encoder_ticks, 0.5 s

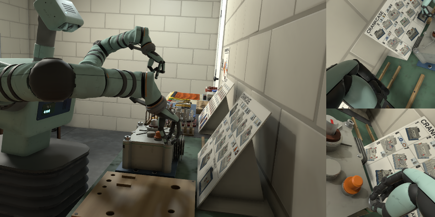R joints 100 51 -79 104 92 -63 57, 526 -11 977, 0 0 -100, 73 68 0, 3, tips 9 31 103, 22 40 102, 4 52 106. L joints 86 129 -49 128 139 -77 41, 363 358 1144, 0 0 -100, -98 19 0, 0, tips 18 -37 67, 14 -40 105, 5 -37 62. Torso joints 201. Camera 742 -872 1241, -26 95 -18, 96 28 6
3191,2626,1150,3237,3098,1329,2701,3,9,31,103,22,40,102,4,52,106,3028,3519,1489,3506,3624,1168,2509,0,18,-37,67,14,-40,105,5,-37,62,201

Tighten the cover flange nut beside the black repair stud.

3191,2625,1149,3234,3099,1328,2699,0,15,55,92,16,32,98,4,41,100,3026,3515,1492,3504,3622,1167,2512,0,18,-37,67,14,-40,105,5,-37,62,201
